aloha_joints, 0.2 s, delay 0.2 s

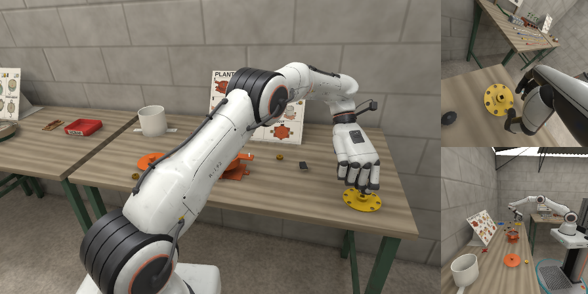R joints 36 58 53 -66 115 93, 514 -478 55, -1 2 -100, -96 -28 0, 29, tips 23 31 157, 24 99 156, 9 62 105, -14 57 94, -31 55 84. Torso joints 524. Base. Camera -199 -204 627, 84 15 -52, 13 -99 -7
[0.636, 1.008, 0.933, -1.151, 2.005, 1.628, 0.21, 0.023, 0.031, 0.157, 0.024, 0.099, 0.156, 0.009, 0.062, 0.105, -0.014, 0.057, 0.094, -0.031, 0.055, 0.084, 0.524, 0.000, 0.000, 0.000]

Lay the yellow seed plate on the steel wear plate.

[0.658, 1.060, 0.923, -1.136, 1.880, 1.651, 0.18, 0.023, 0.034, 0.155, 0.024, 0.097, 0.156, 0.009, 0.061, 0.105, -0.015, 0.057, 0.094, -0.030, 0.055, 0.084, 0.524, 0.000, 0.000, 0.000]
